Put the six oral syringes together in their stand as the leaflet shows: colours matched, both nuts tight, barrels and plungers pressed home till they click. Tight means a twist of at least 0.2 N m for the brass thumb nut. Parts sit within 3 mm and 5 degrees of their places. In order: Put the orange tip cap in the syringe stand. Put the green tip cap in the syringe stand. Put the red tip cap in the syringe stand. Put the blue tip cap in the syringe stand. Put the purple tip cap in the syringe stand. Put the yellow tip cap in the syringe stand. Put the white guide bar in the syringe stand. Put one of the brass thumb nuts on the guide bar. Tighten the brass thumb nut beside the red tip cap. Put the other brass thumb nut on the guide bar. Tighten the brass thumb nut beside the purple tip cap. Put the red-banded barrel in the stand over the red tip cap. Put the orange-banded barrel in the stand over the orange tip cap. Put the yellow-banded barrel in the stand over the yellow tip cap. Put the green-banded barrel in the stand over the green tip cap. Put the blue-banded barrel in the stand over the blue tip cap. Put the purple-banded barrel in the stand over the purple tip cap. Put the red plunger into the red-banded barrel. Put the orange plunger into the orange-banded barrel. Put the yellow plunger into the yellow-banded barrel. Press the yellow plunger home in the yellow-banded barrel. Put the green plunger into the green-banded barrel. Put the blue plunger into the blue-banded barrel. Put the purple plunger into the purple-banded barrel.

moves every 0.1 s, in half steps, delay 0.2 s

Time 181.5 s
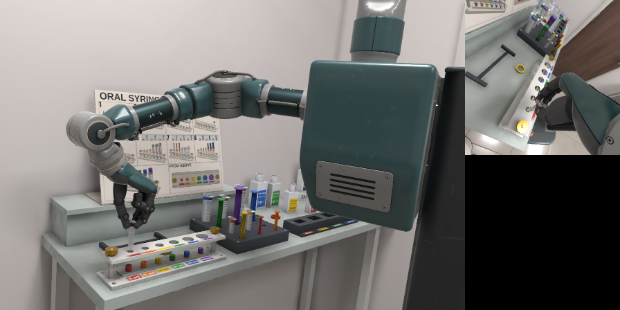C508 R454568452500600501574500567004t515538624i524558625m506556624r490543556l478542551e497495480

R504502497506496506500
R503504495507494508500e501510503
R503508495507494508500
R505510496504496505500e500522504
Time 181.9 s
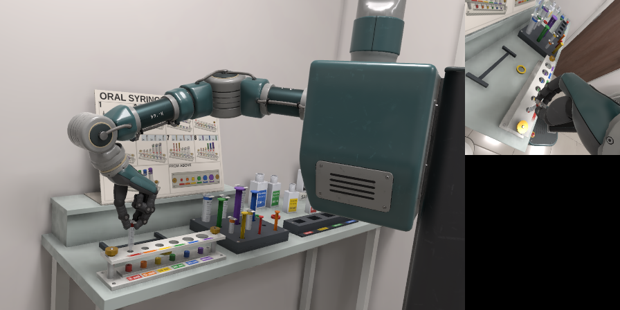C508 R454568452496600504572500569004t515538624i524557625m506556624r490543556l478542551e497496480

R504510497
R501512498502500501500e502526501
R500512500e500528500
R501512498e502526501
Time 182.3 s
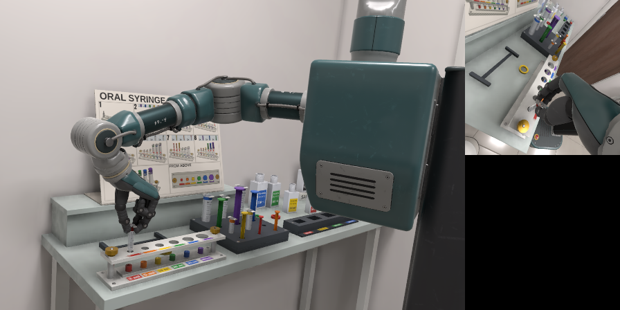C508 R454571452494600506571500570004t515538624i524557625m506556624r490543556l478542551e498500481

R502510496e504522502
R502510496e504522502
R501512498e501522498
R501510498e501520498
